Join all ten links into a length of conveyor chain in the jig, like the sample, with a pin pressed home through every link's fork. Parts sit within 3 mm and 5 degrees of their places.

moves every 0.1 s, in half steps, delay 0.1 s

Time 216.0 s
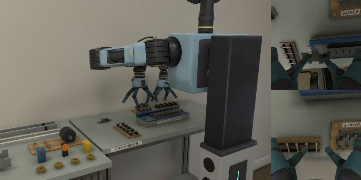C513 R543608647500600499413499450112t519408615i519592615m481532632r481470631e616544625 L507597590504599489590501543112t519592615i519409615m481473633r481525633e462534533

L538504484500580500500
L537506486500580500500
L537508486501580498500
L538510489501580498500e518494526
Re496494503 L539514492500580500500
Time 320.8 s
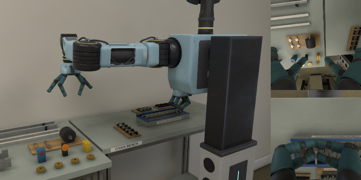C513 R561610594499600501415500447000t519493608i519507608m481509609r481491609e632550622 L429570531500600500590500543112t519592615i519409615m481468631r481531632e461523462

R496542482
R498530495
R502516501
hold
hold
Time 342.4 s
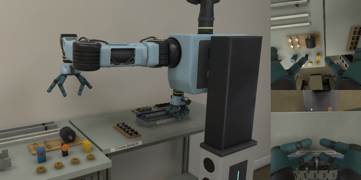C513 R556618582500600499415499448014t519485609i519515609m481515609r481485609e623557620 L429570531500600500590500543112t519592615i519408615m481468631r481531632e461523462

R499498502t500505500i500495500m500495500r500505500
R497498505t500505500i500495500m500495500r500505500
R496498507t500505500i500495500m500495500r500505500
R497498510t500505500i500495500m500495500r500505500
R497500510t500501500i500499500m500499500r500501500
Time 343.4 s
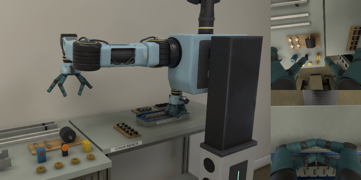C513 R554618585500600499415499447000t519495607i519505608m481505606r481496607e622556621 L429570530500600500590500543112t519592615i519408615m481468631r481531632e461523462

R492500514t500508494r500511491
R490502518
R491502520
R490502522
R491502520
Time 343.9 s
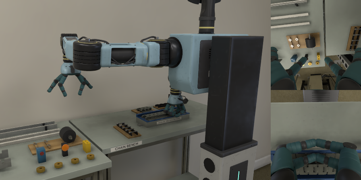C513 R553618586500600499415499447000t519495607i519505607m481504606r481496606e621555621 L429569530500600500590500543112t519592615i519408615m481468631r481531632e461523462

R492502519
R493502517
R494502515
R492502514500500500500
R492502514
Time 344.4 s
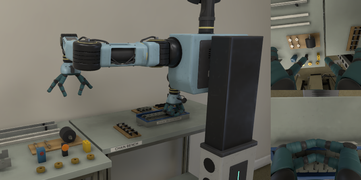C513 R552618588500600499415499447000t519495607i519505607m481504606r481496606e621555621 L429569530500600500590500543112t519592615i519408615m481468631r481531632e461523462

hold
R495502513
hold
R495504513
hold
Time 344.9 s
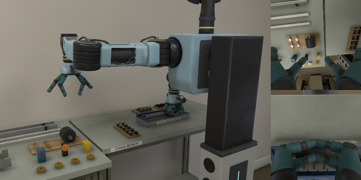C513 R552618589500600500415499447000t519495607i519505607m481504606r481496606e621555621 L429569530500600500590500543112t519592615i519408615m481468631r481531632e461523462

hold
R496502511
R499502506
R501502503
R503502499
R507502495
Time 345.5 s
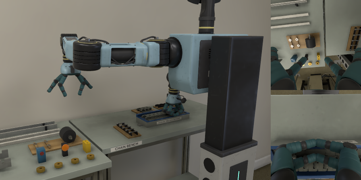C513 R552618589499600500415499447000t519495607i519505607m481504606r481496606e621555621 L429570530500600500590500543112t519592615i519408615m481468631r481531632e461523462

R509500491
R511498488
R512494486
R509494487
hold
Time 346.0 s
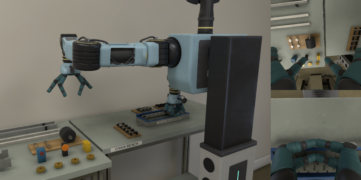C513 R552618588500600499415499447000t519495607i519505607m481504606r481495607e621555621 L429570531500600500590500543112t519592615i519408615m481468631r481531632e461523462

hold
hold
R503494499
R504486497t500506496i500491492m500492494r500509493
R505472498t500498499i500500497m500501499r500500498
R504460500t500491501i500509501m500510502r500491502
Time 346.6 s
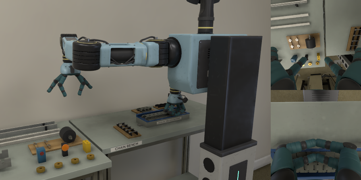C513 R553616586500600499415499447000t519495607i519505608m481504606r481495607e621555621 L429570531500600500590500543112t519592615i519408615m481468631r481531632e461523462

R502452517t500489501i500511501m500511502r500489502
R500450537t500492502i500509502
R500458559t500496501
R497470572500502500500
R495480579
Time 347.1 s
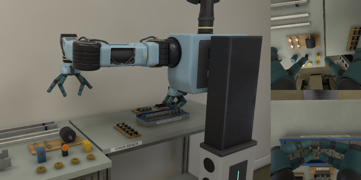C513 R553607591500600499415499447014t519485609i519515609m481515609r481485609e623551623 L429570530500600500590500543112t519592615i519408615m481468631r481531632e461523461

R493486583500504500500
R495490584
R495494584
R496498582502502501500
R496502582502502501500
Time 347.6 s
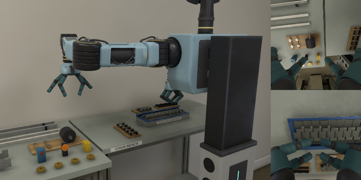C513 R552604609500600499414499449015t519484609i519516609m481516609r481484609e627546624 L429570531500600500590500543112t519592615i519408615m481468631r481531632e461523461

R496508582
R495514584502502501500
R496528578502502501500e489496503
R498540567
R501558544502502501500
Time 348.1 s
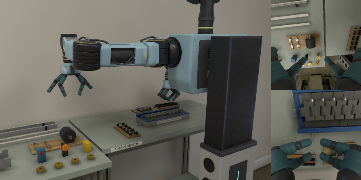C513 R550606627500600499413499450015t519484609i519516609m481516609r481484609e626545625 L429570531500600500590500543112t519592615i519408615m481468631r481531632e461523461

R503568520
R508568502
R507558495
R507542492
R506528494
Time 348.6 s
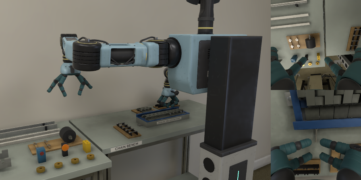C513 R550618633500600499413499451015t519484609i519516609m481516609r481484609e625549624 L429570531500600500590500543112t519592615i519408615m481468631r481531632e461523461

hold
hold
hold
hold
R502502501
R502506501501502498500
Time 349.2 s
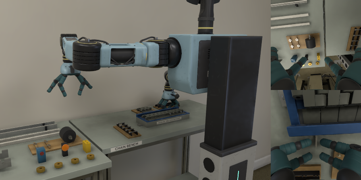C513 R551623632499600499413499451015t519484609i519516609m481516609r481484609e625550623 L429570531500600500590500543112t519592615i519408615m481468631r481531632e461523461

R503510499501504498500
R501510498
R501510498502504501500
R501510498502504501500
R503510499
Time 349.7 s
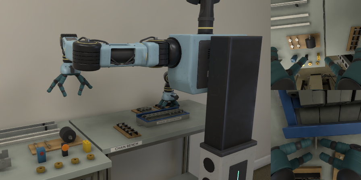C513 R550625632500600500412500452015t519484609i519516609m481516609r481484609e624551623 L429570531500600500590500543112t519592615i519408615m481468631r481531632e461523461

R503506499500502500500
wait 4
R503500499
hold
R503502499
R503502499
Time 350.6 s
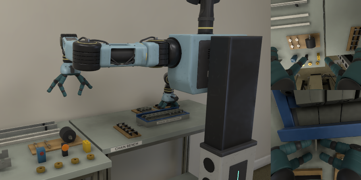C513 R550626632500600500411500454015t519484609i519516609m481516609r481484609e624552622 L429570531500600500590500543112t519592615i519408615m481468631r481531632e461523461

R503502499
R503502499
R503502499
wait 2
Rt500505500i500495500m500495500r500505500
R503502499
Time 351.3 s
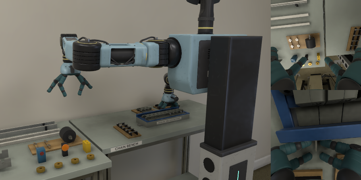C513 R550627632500600500411500454015t519484609i519516609m481516609r481484609e624552622 L429570530500600500590500543112t519592615i519408615m481468631r481531632e461523461

Rt500505500r500505500
Rt500505500i500495500m500495500r500505500
Rt500505500i500496500m500495500r500505500
Rt500505500i500496500r500505500
Rt500502501i500496501m500496501r500505501
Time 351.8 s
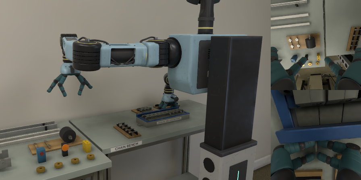C513 R551627632500600500411500454001t519492609i519509608m481509609r481491609e624552622 L429570530500600500590500543112t519592615i519408615m481468631r481531632e461523461

Rt500500499i500499499m500499499r500501499
Rt500501498i500497497m500498497r500502497
hold
Rt500503499i500496498m500496498r500504498
hold
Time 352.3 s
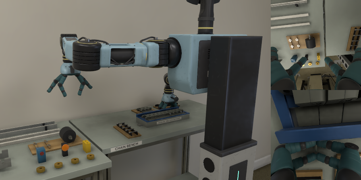C513 R550627632500600500411500454000t519493608i519507608m481507608r481494608e624552622 L429570531500600500590500543112t519592615i519408615m481468631r481531632e461523461

Rr500503499
hold
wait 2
R503498499
R503496499
R502490501
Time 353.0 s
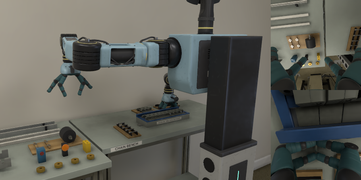C513 R551627632500600500411500454000t519494608i519507608m481506609r481494608e624552622 L429570530500600500590500543112t519592615i519408615m481468631r481531632e461523461

R500488500
hold
Rt500503499i500496498m500496497r500504497
R503498499t500503498i500495497m500495496
Rm500494496r500506496
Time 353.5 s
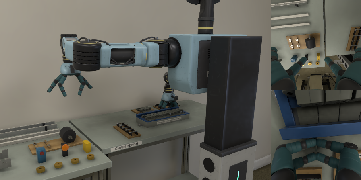C513 R550626632500600500411500454000t519495608i519506608m481506608r481494608e624552623 L429570531500600500590500543112t519592615i519408615m481468631r481531632e461523461

Rt500504497i500494496
R503498499i500493495m500493495r500507495
R503494499
R502488501
R499476506
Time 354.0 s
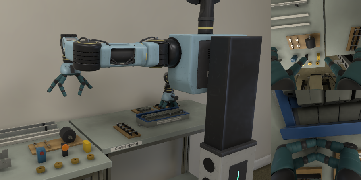C513 R550625632500600500411500454000t519495609i519506609m481506608r481494608e624552623 L429570531500600500590500543112t519592615i519408615m481468631r481531632e461523461

R495466513
R487462527
R480464541502498501500
R473474554504496502500
R469482561505496503500
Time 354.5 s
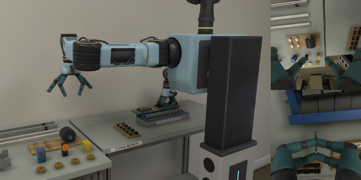C513 R548619636500600500411500454000t519495609i519506609m481506608r481494608e622549624 L429570530500600500590500543112t519592615i519408615m481468631r481531632e461523461

R469492565505496503500
R469496565505496503500
R469500565504496505500
R470504563504496505500
R474506556505498503500
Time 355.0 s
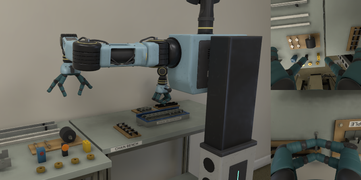C513 R541617650499600503413500451000t519495609i519506609m481506608r481494608e613548624 L429570531500600500590500543112t519592615i519408615m481468631r481531632e461523461

R479508548505498503500
R485508531
R492508519
hold
R501502503
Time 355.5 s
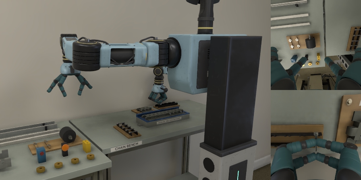C513 R536619659497600504413500450000t519495609i519506609m481506608r481494608e605548622 L429570531500600500590500543112t519592615i519408615m481468631r481531632e461523461

hold
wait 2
R503500499
R503504499
R501506498
R501508498500502500500
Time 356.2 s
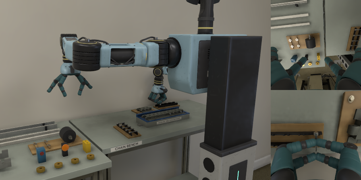C513 R536620660497600505413500450000t519495609i519506609m481506608r481494608e604548622 L429570531500600500590500543112t519592615i519408615m481468631r481531632e461523461

R501508498
R502508496
R504506497
hold
R503500499
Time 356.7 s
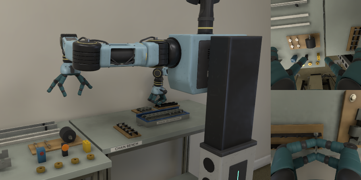C513 R536621660497600505413500451000t519495609i519506609m481506608r481494608e603549622 L429570531500600500590500543112t519592615i519408615m481468631r481531632e461523461

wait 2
Rt500503498i500494496m500495497r500505497
Rt500501499i500498499m500498499r500502499
Rt500499500i500501500m500501500r500499500
Rt500497500i500504500m500503500r500497500
Rt500494500i500506500m500505499r500495499
Rt500491500i500508500m500507500r500493500
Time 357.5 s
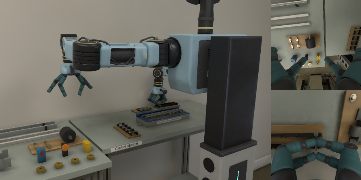C513 R535621660497600505413500451000t519494609i519507609m481507609r481493609e603549622 L429570531500600500590500543112t519592615i519408615m481468631r481531632e461523461

Rm500506500r500494500
Rr500495501
hold
hold
Rm500501500
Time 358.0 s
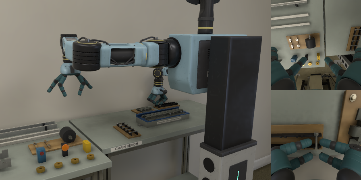C513 R535621660497600505413500451014t519485609i519515609m481514609r481486609e603549622 L429570531500600500590500543112t519592615i519408615m481468631r481531632e461523461

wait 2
R505496496
R508494490498500499500
R513494480
R517496473
R520502468e530498507
R520504468
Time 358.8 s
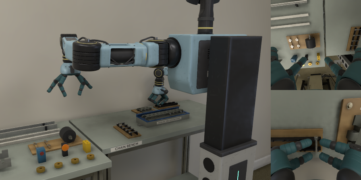C513 R537621656497600505413500451014t519485609i519515609m481515609r481485609e606549622 L429570531500600500590500543112t519592615i519408615m481468631r481531632e461523461

R517506473498498499500
R513506480
R507504488
hold
hold
